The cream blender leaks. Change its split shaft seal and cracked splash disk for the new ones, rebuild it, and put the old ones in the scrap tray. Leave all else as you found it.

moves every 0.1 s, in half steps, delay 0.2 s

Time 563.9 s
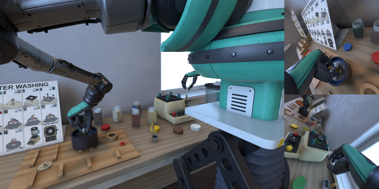C513 R573546486474596502404474506010t515535624i521559625m504560625r488560622l473562609e633452429 L434566381499600500600501490007t515471624i516443625m507455563r490457556l478458551e439484302

Lt500506500i499490500m500500502r500500503l501502502
Lt500504500m500501507r500501504l500501503
Lt500501500i499493500m500500505r501503505l501502505
Lm500500503r500502505l500501504
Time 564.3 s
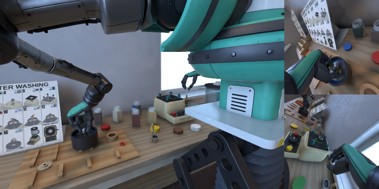C513 R573546486474596502404474506010t515535624i521559625m504560625r488560622l473562609e633452429 L434566381499600500600501490015t515476624i516436625m507455564r490458558l478459552e439484302

L500498500m499500502r500501505
L500496500r500499503l500500502
L500494500i500499501m500500502r500500502
L503492499m500500502l500500502
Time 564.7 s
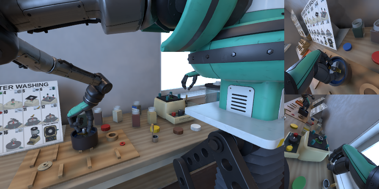C513 R573546486474596502404474506010t515535624i521559625m504560625r488560622l473562609e633452429 L434566381499600500600501490017t515476624i515431625m506456570r490460564l478460557e439484302

L501492498m500500502r500500501
L500496500m500500502
Lm500500502l501501501
Lm500500502
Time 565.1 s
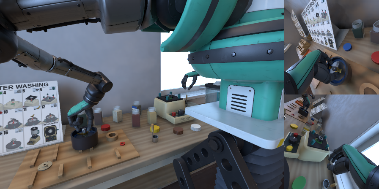C513 R573546486474596502404474506010t515535624i521559625m504560625r488560622l473562609e633452429 L435565380499600500600501490018t515476624i515430626m506456572r490460566l478460559e439483301

hold
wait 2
Le503514495
Le507522490
Le508526488
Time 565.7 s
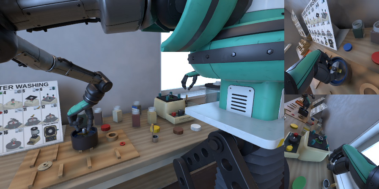C513 R573546486474596502404474506010t515535624i521559625m504560625r488560622l473562609e633452429 L434565381499600500600501490017t515476624i515430626m506457574r490460566l479461560e439484301

L500496500500500500500e510524490
Le512530489
L500498500e515534486
Le519544484
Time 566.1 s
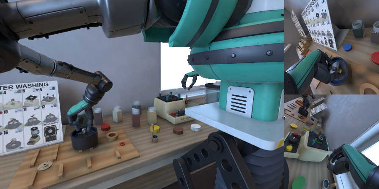C513 R573546486474596502404474506010t515535624i521559625m504560625r488560622l473562609e633452429 L435565381500600500600500490017t515476624i515430626m506457574r490460566l479461560e441489298

Le524552483
Le532560481
Le540568481
Le547576484
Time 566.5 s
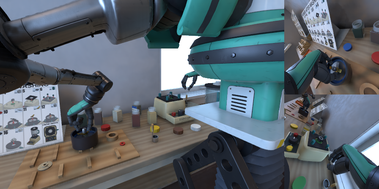C513 R573546486474596502404474506010t515535624i521559625m504560625r488560622l473562609e633452429 L435565381500600500600500490017t515476624i515430626m506457574r490460566l479461560e446499295

Le555578487
Le562578491
L500500500e567578498
Le571576506
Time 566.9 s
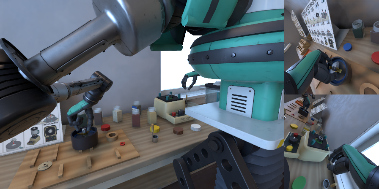C513 R573546486474596502404474506010t515535624i521559625m504560625r488560622l473562609e633452429 L435565381500600500600500490017t515476624i515430626m506457574r490460566l479461560e457514292

Le568564510
hold
hold
hold
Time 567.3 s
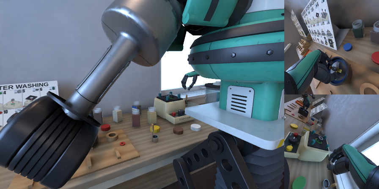C513 R573546486474596502404474506010t515535624i521559625m504560625r488560622l473562609e633452429 L435565381500600500600500490017t515476624i515430626m506457574r490460566l479461560e469526293

hold
Lt500501500i500503499
Lt500496500i500507499m500500499r500500499l500500499
Lt500500501i500502500m500500501r500501500l500499500
Lt500498500i500502500m500500501r500501500
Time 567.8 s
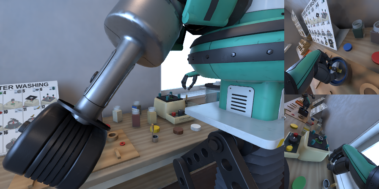C513 R573546486474596502404474506010t515535624i521559625m504560625r488560622l473562609e633452429 L434565381500600500600500490017t515476624i515432625m506457574r490460566l479461560e469526293

L500500500500502500500i500498500r500500501
L500500500500508500500t500499500
L500500500500518500500l500501500
L500500500500530500500
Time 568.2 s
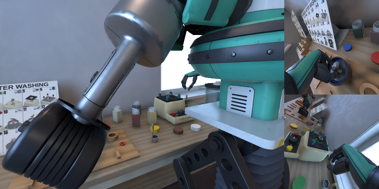C513 R573546486474596502404474506010t515535624i521559625m504560625r488560622l473562609e633452429 L435565381499600500599500488014t515474624i515433625m506457575r490460566l479460560e468526292

L500500500500538500500
L501500498500544500500
L500498500500546500500
L500498500500546500500
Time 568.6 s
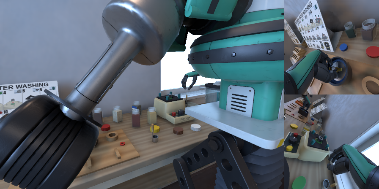C513 R573546486474596502404474506010t515535624i521559625m504560625r488560622l473562609e633452429 L435565381499600500593500464014t515474624i515433625m506456575r490460566l479461560e467521286

L499498502500546500500
L500500500500546500500
L498500499500546500500
L498502499501546498500
